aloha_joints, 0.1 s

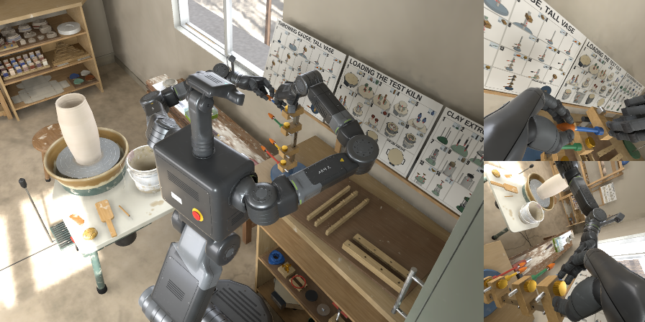R joints 102 24 -76 95 99 -63 -35, 462 49 392, 45 7 -89, -19 98 -1, 28, tips 15 25 124, 24 70 126, 6 68 126, -10 42 56, -22 42 51. L joints 58 60 -46 95 128 -48 27, 498 178 365, -22 -93 -31, -97 23 0, 8, tips 15 -36 125, 23 -57 126, 6 -59 125, -10 -43 56, -22 -41 51. Torso joints 384. Base. Camera -620 -736 1315, 54 51 -67, 69 -73 0
[1.013, 1.044, -0.804, 1.655, 2.237, -0.843, 0.464, 0.08, 0.015, -0.036, 0.125, 0.023, -0.057, 0.126, 0.006, -0.059, 0.125, -0.010, -0.043, 0.056, -0.022, -0.041, 0.051, 1.776, 0.424, -1.334, 1.667, 1.727, -1.099, -0.614, 0.30, 0.015, 0.025, 0.124, 0.024, 0.070, 0.126, 0.006, 0.068, 0.126, -0.010, 0.042, 0.056, -0.022, 0.042, 0.051, 0.384, 0.000, 0.000, 0.000]

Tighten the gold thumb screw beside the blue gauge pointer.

[1.012, 1.044, -0.804, 1.655, 2.237, -0.842, 0.464, 0.00, 0.016, -0.048, 0.121, 0.022, -0.050, 0.123, 0.006, -0.054, 0.122, -0.010, -0.043, 0.055, -0.022, -0.042, 0.051, 1.671, 0.360, -1.206, 1.449, 1.996, -1.296, -1.201, 0.30, 0.015, 0.025, 0.124, 0.024, 0.070, 0.125, 0.006, 0.068, 0.126, -0.010, 0.042, 0.057, -0.021, 0.041, 0.052, 0.384, 0.000, 0.000, 0.000]
